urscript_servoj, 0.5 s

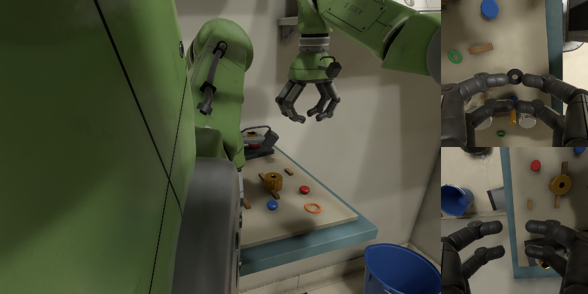R joints -8 -17 72 56 121 147 39, 483 -140 139, 0 0 -100, 0 100 0, 26, tips 19 -21 131, 18 21 131, -18 21 130, -18 -21 130. L joints -21 -35 49 94 53 -138 63, 341 96 51, 0 0 -100, -98 18 0, 15, tips 18 16 131, 18 -15 130, -18 -8 127, -18 8 127. Torso joints 809. Base. Camera -35 187 336, 89 -21 -41, -24 -97 -3
servoj([-0.1433, -0.2913, 1.2648, 0.9831, 2.1044, 2.5651, 0.6792]) # right
rq_move(202) # right
set_thumb([0.019, -0.021, 0.131]) # right
set_index([0.018, 0.021, 0.131]) # right
set_middle([-0.018, 0.021, 0.130]) # right
set_ring([-0.018, -0.021, 0.130]) # right
servoj([-0.3721, -0.6163, 0.8525, 1.6486, 0.9171, -2.4074, 1.1041]) # left
rq_move(225) # left
set_thumb([0.018, 0.016, 0.131]) # left
set_index([0.018, -0.015, 0.130]) # left
set_middle([-0.018, -0.008, 0.127]) # left
set_ring([-0.018, 0.008, 0.127]) # left
set_torso([0.809])
set_base([0.000, 0.000, 0.0000])

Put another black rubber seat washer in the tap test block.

servoj([-0.1433, -0.2934, 1.2673, 0.9835, 2.1033, 2.5666, 0.6781]) # right
set_thumb([0.019, -0.022, 0.131]) # right
set_index([0.018, 0.022, 0.131]) # right
servoj([-0.2731, -0.2405, 0.8535, 1.3287, 1.0006, -2.5223, 0.7978]) # left
rq_move(254) # left
set_thumb([0.018, 0.010, 0.127]) # left
set_index([0.018, -0.006, 0.125]) # left
set_middle([-0.018, -0.008, 0.126]) # left
set_ring([-0.018, 0.008, 0.126]) # left
set_base([0.000, 0.000, -0.0001])
